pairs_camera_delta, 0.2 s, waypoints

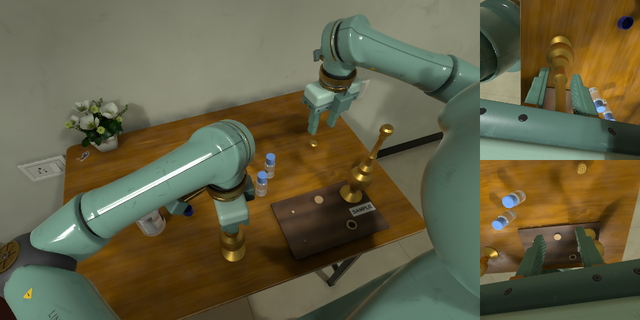R 193 -83 661, 2 61 79, 90 -36 25, 44. L -20 115 549, 3 61 79, -26 -76 59, 32. Camera 678, -2 -61 -79

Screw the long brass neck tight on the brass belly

R: position x=+0 y=+1 z=+1 rotation rx=-0.2 ry=+0.4 rz=+0.5 | L: rotation rx=-0.7 ry=-16.5 rz=-21.3 grip=-1
